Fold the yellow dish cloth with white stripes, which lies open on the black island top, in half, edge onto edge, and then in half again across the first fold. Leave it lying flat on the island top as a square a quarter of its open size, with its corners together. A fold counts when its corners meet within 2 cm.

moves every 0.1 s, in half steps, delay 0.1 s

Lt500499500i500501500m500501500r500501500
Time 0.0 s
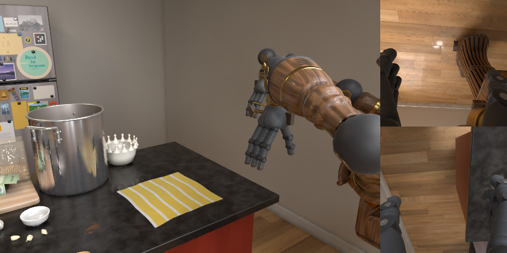C517 R581582581500600500417500444126t500425645i523574647m500574647r477574647e648553537 L557582449500600500583500556126t500576645i523426647m500426647r477426647e571545367

L496500500t500491500i500509500m500509500r500509500
L490500501t500488500i500512500m500512500r500512500
L490500503t500489500i500511500m500511500r500511500
Lt500491500i500511500m500511500r500511500
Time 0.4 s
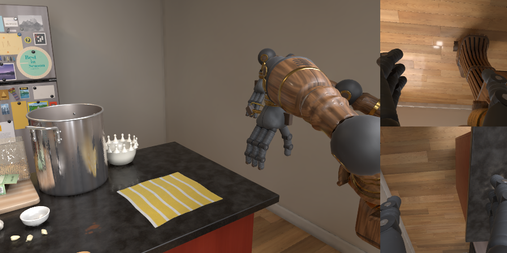C517 R580583581500600500417500444126t500425645i523574647m500574647r477574647e648554537 L555582449500600500583500556109t500565645i523438647m500438647r477438647e570545367

L500498500t500493500i500511500m500511500r500511500
Lt500494500i500511500m500511500r500511500
Lt500494500i500511500m500511500r500511500
Lt500493499i500511500m500511500r500511500
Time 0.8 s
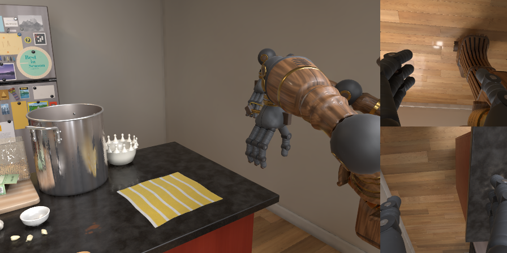C517 R581583581500600500417500444126t500425645i523574647m500574647r477574647e648554537 L555582449500600500583500556089t500558646i523451647m500451647r477451647e570545368

Lt500492499i500511500m500511500r500511500
Lt500491500i500511500m500511500r500511500
Lt500490500i500505500m500505500r500505500
Lt500490500i500505500m500505500r500505500
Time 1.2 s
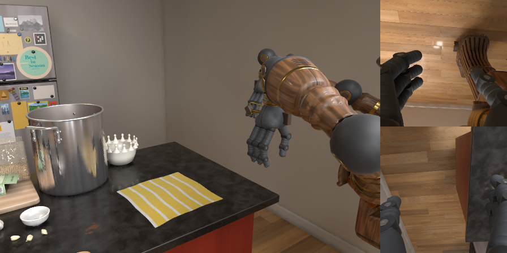C517 R581583581500600500417500444126t500425645i523574647m500574647r477574647e648554537 L555582449500600500583500556068t500549645i523463647m500463647r477463647e570545368

R502496500e502494498 L500498500t500490500
R500490500e502486498 L500492500t500495500i500501500m500501500r500501500e500492500
R500482498e500480500 L502482498t500495499i500505499m500505499r500505499e500484500
R500472498e500474500 L502472498i500501500m500501500r500501500e500476500
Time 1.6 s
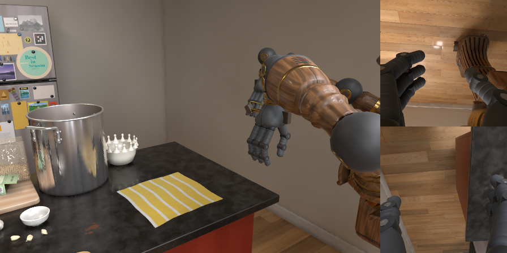C517 R581581581500600500417500444126t500425645i523574647m500574647r477574647e648551537 L555580449500600500583500556057t500540645i523465647m500465647r477465647e570543368

R502464500e500466500 L500466500t500495499i500503499m500503499r500503499e498466500
R502458500e498468504 L500458500t500488498i500505499m500505499r500505499e502458500
R500452500e498466504 L502450500t500498500i500499500m500499500r500499500e510448501
R500448500e500458500 L502446500e512444501
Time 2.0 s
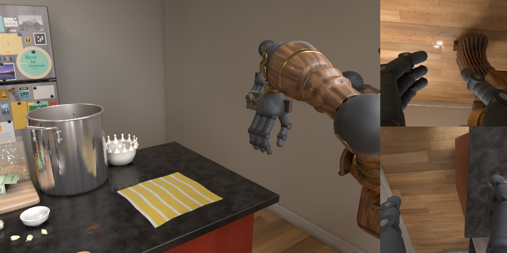C517 R581571581500600500417500444126t500425645i523574647m500574647r477574647e648544537 L555571449500600500583500556046t500533644i523469646m500469646r477469646e571533368

R502450500e502454498 L500450500e506450501
R500452500e500456500 L500454500e502456500
R498456500e500456500 L500458500i500499500m500499500r500499500e500458500
R498458500e500458500 L500458500e498460500
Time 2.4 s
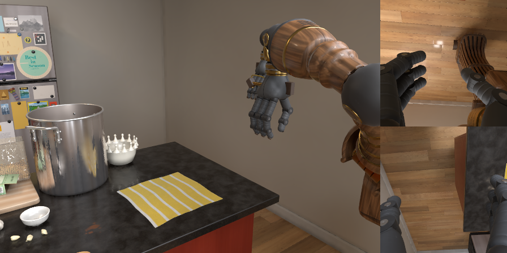C517 R581561581499600500417500444126t500425645i523574647m500574647r477574647e648534537 L555560449500600500583500556052t500536644i523466646m500466646r477466646e572522368

R500454500e500456500 L500454500e502456500
R500452500e500454500 L502452498e504454500
R502452500e500456500 L502454498e502456500
R500454500e500456500 L502456500e500456500
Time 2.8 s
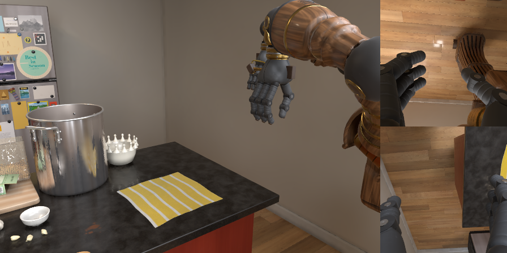C517 R581551581500600500417500444126t500425645i523574647m500574647r477574647e648524537 L555550449500600500583500556052t500536644i523466646m500466646r477466646e572512368

R498454500e500456500 L500456500e500456500
R498456502e500456500 L500456500e500458500
R500456502e500456500 L500456500e500458500
R500456500e500456500 L500456500e498458500
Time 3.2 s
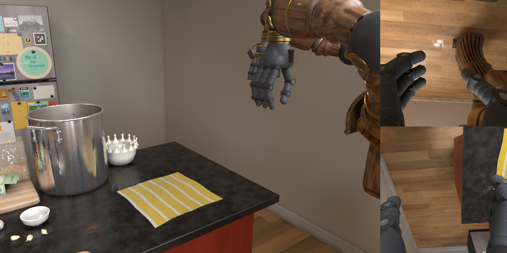C517 R581541581500600500417500444126t500425645i523574647m500574647r477574647e648514537 L555540450500600500583500556052t500536644i523466646m500466646r477466646e572502368

R500452500e500456500 L500454498e502456500
R500452500e500454500 L502454498e504454500
R500452500e500456500 L502454500e502454500
R500456500e500456500 L500456500e500458500
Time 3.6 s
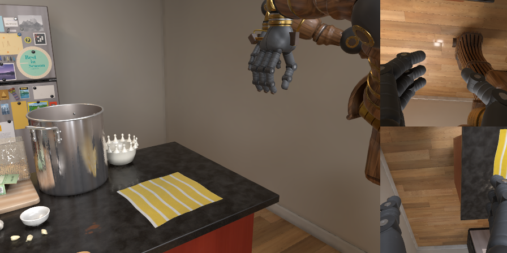C517 R581531581499600500417500444126t500425645i523574647m500574647r477574647e648504537 L556530449500600500583500556052t500536644i523466646m500466646r477466646e572492368

R500456500e500458500 L500456500e498460500
R500454500e500456500 L500454500e502456500
R500454500e500456500 L500456500e500456500
R500460500e500460502 L502462498e494464499
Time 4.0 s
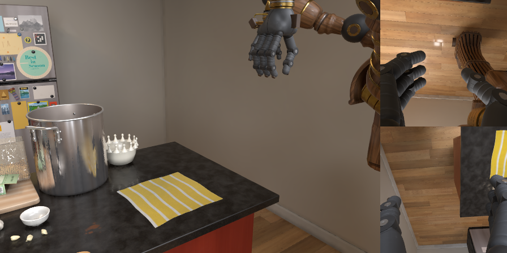C517 R581521581500600500417500444126t500425645i523574647m500574647r477574647e648494537 L555521450500600500583500556052t500536644i523466646m500466646r477466646e572482368

R500470500e500454498 L502470498e486476498
R500478500e502464496 L500478500e490484499
R498486500e500484498 L498488500e498488500
hold
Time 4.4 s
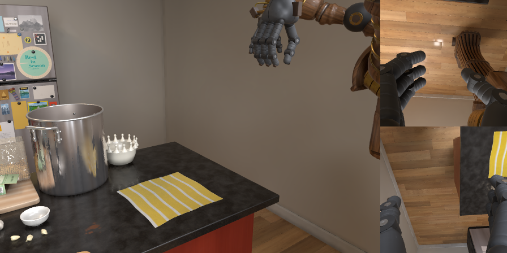C517 R581516581500600500417500444126t500425645i523574647m500574647r477574647e648487537 L555516449500600500583500556052t500536644i523466646m500466646r477466646e570479367

hold
hold
hold
hold
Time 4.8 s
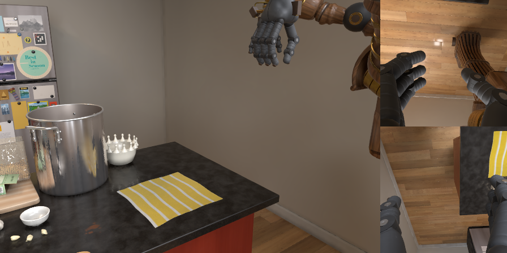C517 R581516581500600500417500444126t500425645i523574647m500574647r477574647e648487537 L555516450500600500583500556052t500536644i523466646m500466646r477466646e570478368

hold
hold
L502500502500500498500
L503502506502500496500
L503502508503498494500
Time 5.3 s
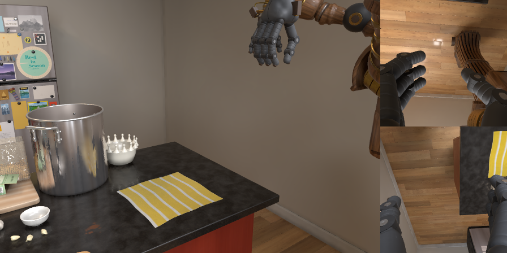C517 R581516581500600500417500444126t500425645i523574647m500574647r477574647e648487537 L556516450501600501583498556052t500536644i523466646m500466646r477466646e569479368

L505504511505498491500
L505506513505498489500
L506506515505498489500
L508508517506496487500
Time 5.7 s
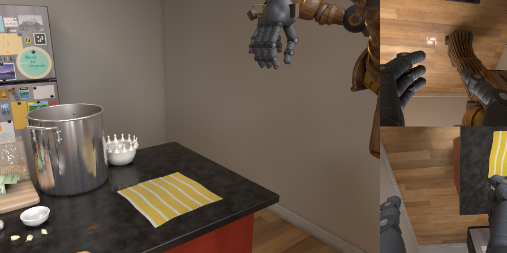C517 R580516581500600500417500444126t500425645i523574647m500574647r477574647e648488537 L557517453509599504581490557052t500536644i523466646m500466646r477466646e566481369

L510508519506496483500
L510508521506496481500
L509510523509496479500
L511510525509494477500
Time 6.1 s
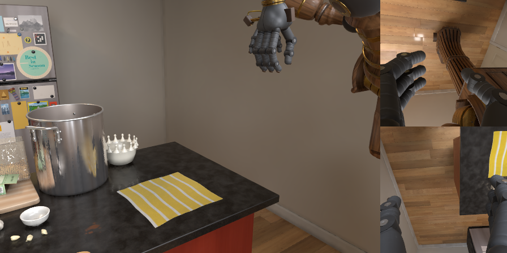C517 R580516581500600500417500444126t500425645i523574647m500574647r477574647e648488537 L559520458523597510577475559052t500536644i523466646m500466646r477466646e560486371

L511508525507494475500
R502498498 L513508528507492473500
L515506530507492471500
L514504534508492469500
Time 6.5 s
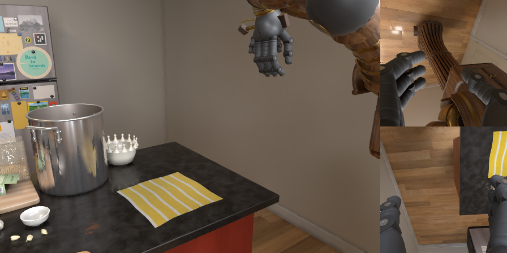C517 R581516581500600500417500444126t500425645i523574647m500574647r477574647e648487536 L562521464542589517566457561052t500536644i523466646m500466646r477466646e554492373

L512504534508490467500
L510504531506490462500
L510502531505488460500
L508500531505488458500
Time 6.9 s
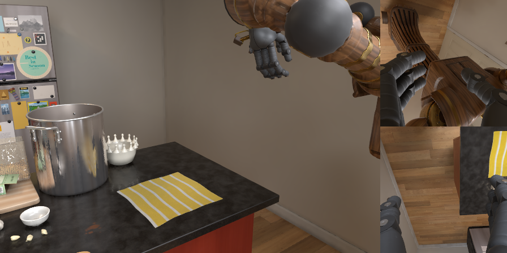C517 R580516581500600500417500444126t500425645i523574647m500574647r477574647e648487536 L565522472564573525546438563052t500536644i523466646m500466646r477466646e548501377

L506498533503488456500
L502498532501486454500
L498496534502486452500
L494494534500486450500e482570516
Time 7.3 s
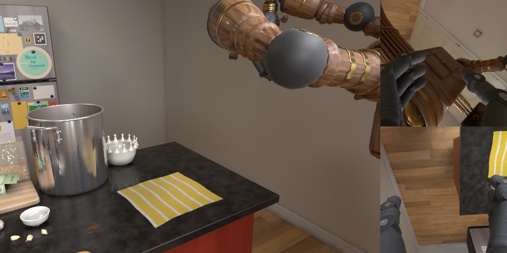C517 R581516581500600500417500444126t500425645i523574647m500574647r477574647e648487536 L566521479582546533516426565052t500536644i523466646m500466646r477466646e542515381

L488496531498486447500e484576516
R502498500 L482498530497486443500
L474498529495486441500
L468500529495488441500
